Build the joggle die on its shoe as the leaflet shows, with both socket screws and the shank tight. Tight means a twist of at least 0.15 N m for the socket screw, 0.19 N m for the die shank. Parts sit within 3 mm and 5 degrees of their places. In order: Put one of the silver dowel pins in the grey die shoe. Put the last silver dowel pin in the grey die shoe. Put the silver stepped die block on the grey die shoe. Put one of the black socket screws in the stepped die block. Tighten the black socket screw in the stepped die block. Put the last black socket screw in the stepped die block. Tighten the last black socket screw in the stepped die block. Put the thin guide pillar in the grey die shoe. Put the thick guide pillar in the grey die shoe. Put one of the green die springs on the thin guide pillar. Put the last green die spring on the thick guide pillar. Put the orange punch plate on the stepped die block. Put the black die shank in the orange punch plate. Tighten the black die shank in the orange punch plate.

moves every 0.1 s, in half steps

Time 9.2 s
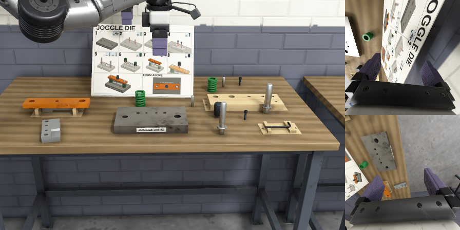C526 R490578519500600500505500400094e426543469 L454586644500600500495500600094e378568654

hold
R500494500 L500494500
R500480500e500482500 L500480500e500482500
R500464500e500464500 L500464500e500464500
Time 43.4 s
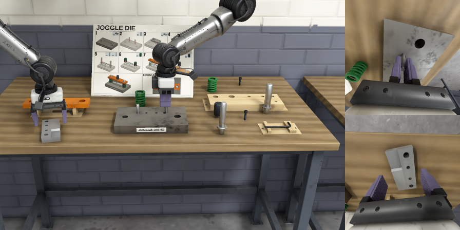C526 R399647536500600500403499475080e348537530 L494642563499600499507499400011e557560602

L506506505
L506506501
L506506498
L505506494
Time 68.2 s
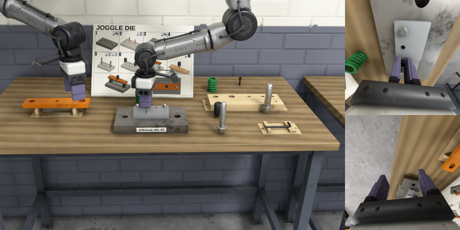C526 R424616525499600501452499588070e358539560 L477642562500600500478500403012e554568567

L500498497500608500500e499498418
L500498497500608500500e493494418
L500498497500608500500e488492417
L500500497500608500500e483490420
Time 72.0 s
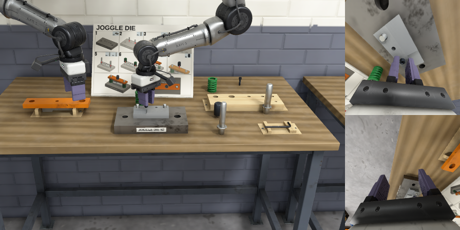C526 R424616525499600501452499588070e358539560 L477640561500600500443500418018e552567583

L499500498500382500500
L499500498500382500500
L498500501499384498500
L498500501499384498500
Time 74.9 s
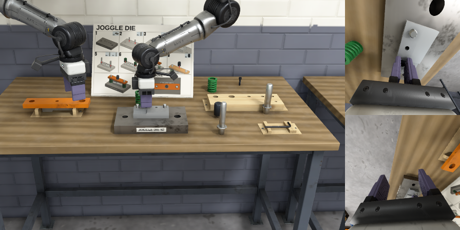C526 R424616525499600501452499588070e358539560 L477642561499600500502500400012e543564598

L500498497500610500500
L500498497500610500500
L500498497498610501500
L500498497498610501500
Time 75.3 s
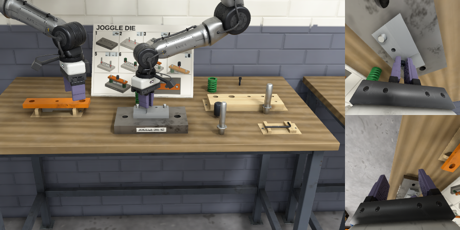C526 R424616525499600501452499588070e358539560 L477642562499600500429500430012e550567584

L500498497500610500500
L500498497500610500500
L499498498498610501500
L499498498498610501500
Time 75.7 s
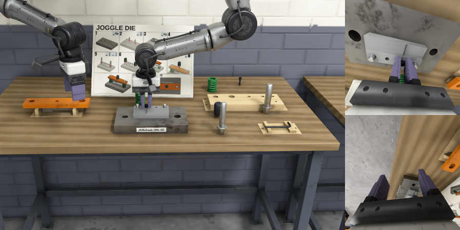C526 R424616525499600501452499588070e358539560 L477642562500600501400500503012e554569568

L499498498500612500500
L499498498500612500500
L499498498498610501500
L499498498498610501500
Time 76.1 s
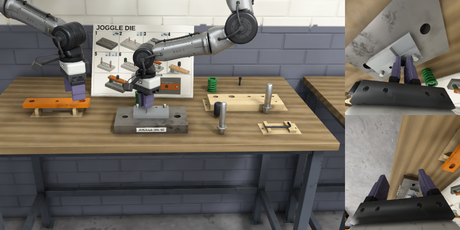C526 R424616525499600501452499588070e358539560 L477642562500600500433500574012e553568551

L499496498500610500500
L499496498500610500500
L499498498500610500500
L499498498500602500514
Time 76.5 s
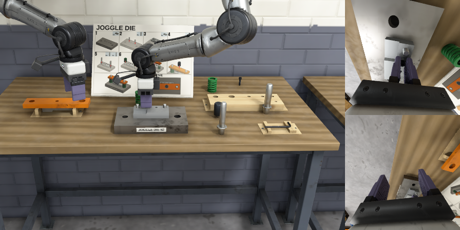C526 R424616525499600501452499588070e358539560 L477642561501600500507500600012e546564533

L500498497500564500506
L500498497500526500500
hold
hold
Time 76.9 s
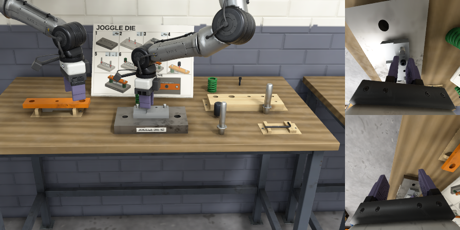C526 R424616525499600501452499588070e358539560 L477642561501600500527500596018e543562526

hold
hold
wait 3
L498490501500452500500
L500482503500402500500
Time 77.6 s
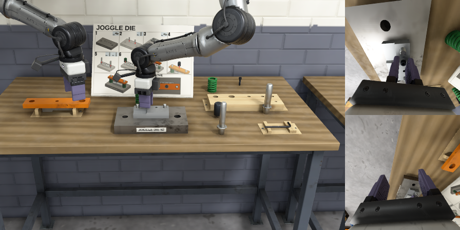C526 R424616525499600501452499588070e358539560 L477641561501600500514500599018e544563529

L501488504500382500500
L501496502500382500500
L500500500500382500500
L500502500498384501500
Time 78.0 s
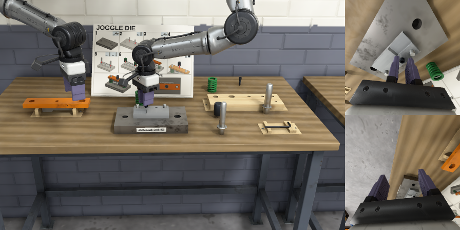C526 R424616525499600501452499588070e358539560 L477639561500600501433499574018e553567547

L500502500497382500500
L500500500499382498500
L500500500500382500500
L499500498500382500500
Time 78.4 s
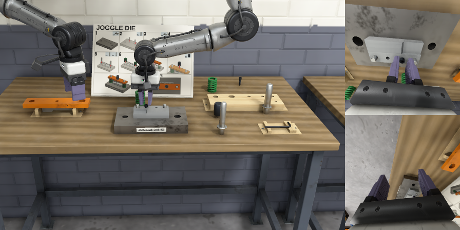C526 R424616525499600501452499588070e358539560 L477639561500600501400500496018e555568566

L502500499500382500500
L500500500497384500500
L500500500497384500500
L500500500500382500500
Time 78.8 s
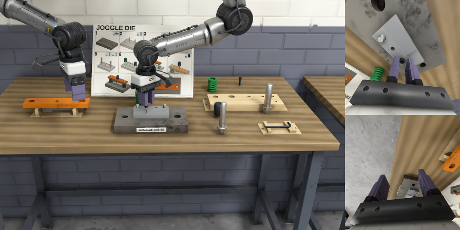C526 R424616525499600501452499588070e358539560 L477639561499600500439500421018e551567584

L500500500500382500500
L500500500500384500500
L498500501500384500500
L500498500499382498500
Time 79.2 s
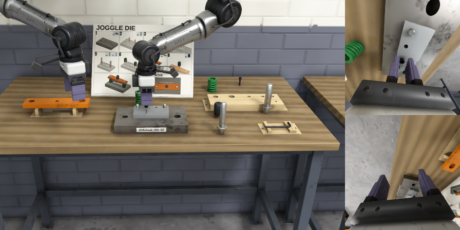C526 R424616525499600501452499588070e358539560 L477639561499600500521500402018e543564600

L500498500499382498500
L500500500500384500500
L500500500500384500500
L498502501499382498500
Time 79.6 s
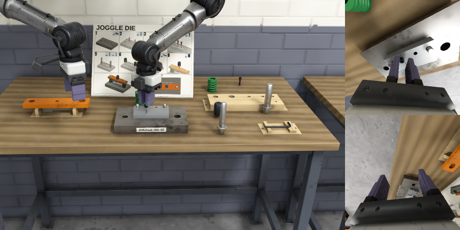C526 R424616525499600501452499588070e358539560 L477639561500600500588500453018e529558613

L500508500499382498500
L502514499500390500500e426472525
L502510499500432500500e457484512
L500504500499474498482
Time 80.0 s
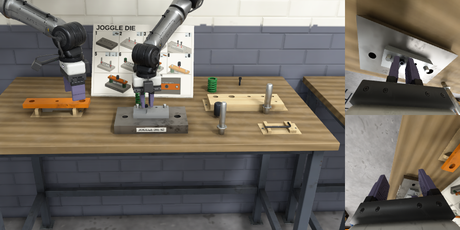C526 R424616525499600501452499588070e358539560 L477642561500600500597500524018e515552619

hold
hold
hold
hold
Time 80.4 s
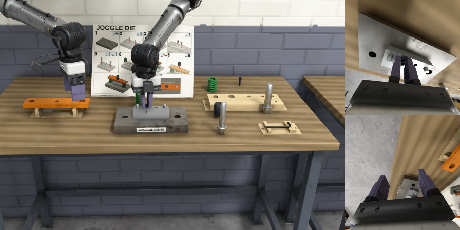C526 R424616525499600501452499588070e358539560 L477642561501600499597500526012e514552620

hold
hold
hold
L503500500500546500500
L500500500500590500500
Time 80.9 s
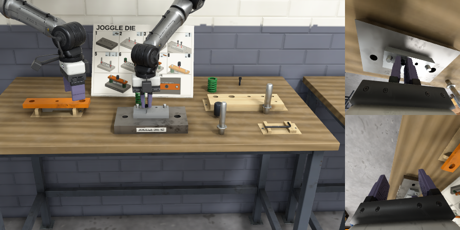C526 R424616525499600501452499588070e358539560 L477642561500600499600500504012e517553619

L500500500500608500500
L500500500500610500500
L500500500500610500500
L501500502500610500500e568528444
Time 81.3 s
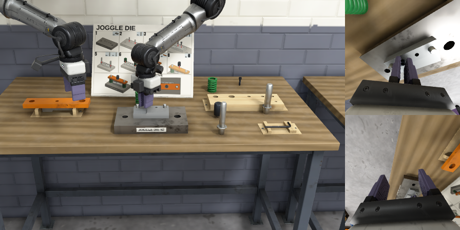C526 R424616525499600501452499588070e358539560 L477642561499600499573500431012e532560610

L501498502500610500500
L503498500499610498500
L503498500499610498500
L503498500500610500500
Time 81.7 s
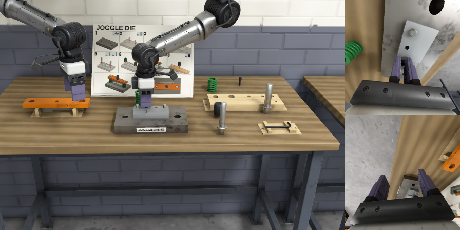C526 R424616525499600501452499588070e358539560 L477642561499600500501500400012e543564598

L502498499500610500500
L502498499499610498500
L502498499499610498500
L500498497500610500500
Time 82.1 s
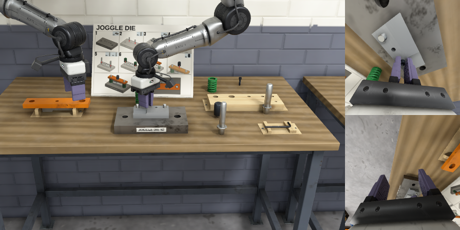C526 R424616525499600501452499588070e358539560 L477642562499600500429500430012e550567584

L500498497500610500500
L500498497500610500500
L500500497498610501500
L500500497498610501500
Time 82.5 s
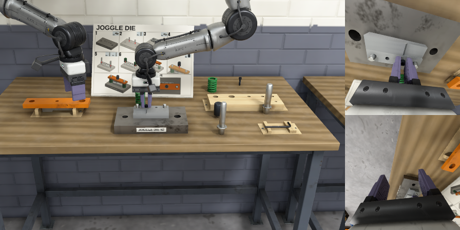C526 R424616525499600501452499588070e358539560 L477642562500600501400500503012e554568568

L500498497500610500500
L500498497500610500500
L498498497500610500500
L498498497498610501500
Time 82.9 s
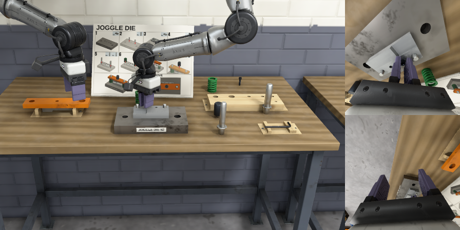C526 R425617525499600501452499588070e358539560 L477642562501600501433500574012e553568550

L498498497500610503500
L498498497501610502500
L497498500500610500500
L497496500500602500514
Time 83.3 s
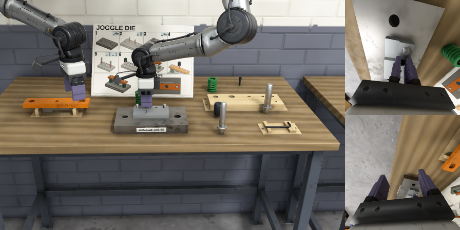C526 R425617525499600501452499588070e358539560 L477642561501600500506500600012e546564533

L497496500500566500506
hold
L500498500
hold
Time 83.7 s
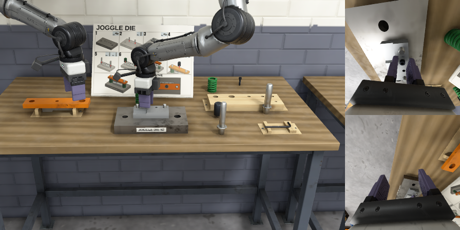C526 R424616525499600501452499588070e358539560 L477641561501600500525500597018e543562526

hold
hold
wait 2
L500492503500452500500
L500486503500404500500
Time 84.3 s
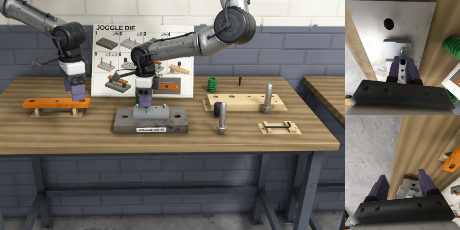C526 R424616525499600501452499588070e358539560 L477640561501600500502500600018e544563529

L502490503500384500500
L500496500500382500500
L500500500500382500500
L501500502498382501500
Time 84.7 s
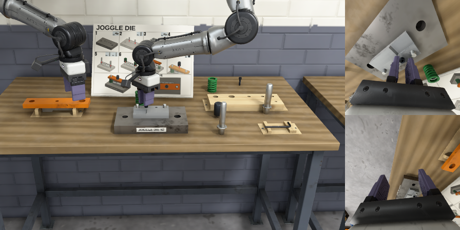C526 R424616525499600501452499588070e358539560 L477639562500600501425499566018e553567546

L500502500497382500500
L500502500499382498500
L500500500500382500500
L500500500498382501500
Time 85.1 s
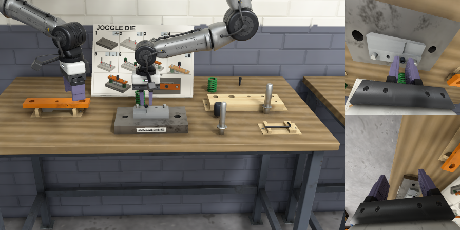C526 R424616525499600501452499588070e358539560 L477640562500600501401500484018e555568566

L500500500498384501500
L497502500500384500500
L499500498500382500500
L499500498499382498500
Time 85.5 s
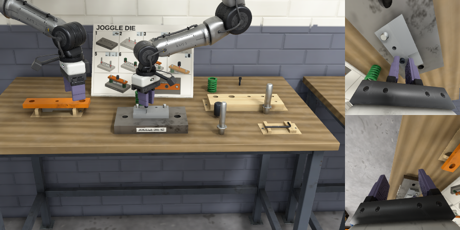C526 R424616525499600501452499588070e358539560 L477640561499600500448500414018e551567584

L500498500499382498500
L498500501500382500500
L498500501500382500500
L500498500499384498500
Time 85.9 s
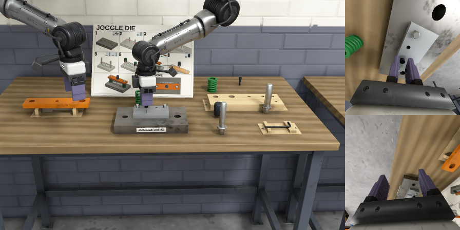C526 R424616525499600501452499588070e358539560 L477640561499600500533500406018e543564600

L499498498499384498500
L499500498500382500500
L500500500500382500500
L500500500499382498500
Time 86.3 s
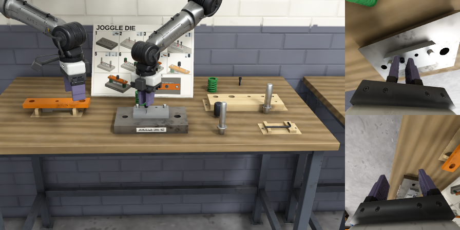C526 R424616525499600501452499588070e358539560 L477640561500600500593500464018e529558613

L500508500499384498500e424470539
L498516501500390500500e426472525
L500514500500432500500
L500504500499474498482
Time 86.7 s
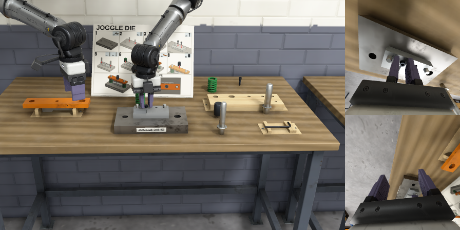C526 R424616525499600501452499588070e358539560 L477642561500600500597500526018e515552619

hold
hold
L500500500500502500500
hold
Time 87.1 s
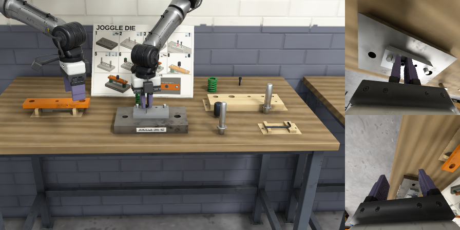C526 R424616525499600501452499588070e358539560 L477642561501600500596500527012e515552619

hold
L500500500500544500500
L500500500500588500500
L500500500500606500500
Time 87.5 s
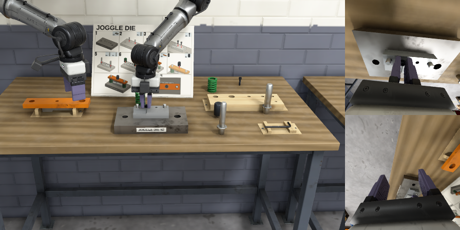C526 R424616525499600501452499588070e358539560 L477642561500600499599500486012e521555617

L501500502500606500500
L501500502500606500500e570530453
L501498502500606500500e568528447
L501498502500608500500
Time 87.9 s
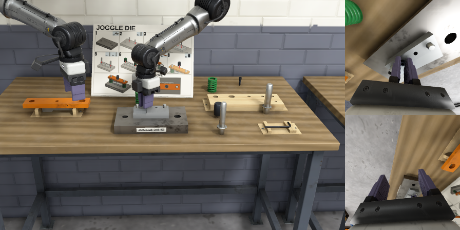C526 R424616525499600501452499588070e358539560 L477642561500600499560500420012e535561607

L501498502500608500500
L501500502500606500500
L501500502500606500500
L503500500500608500500
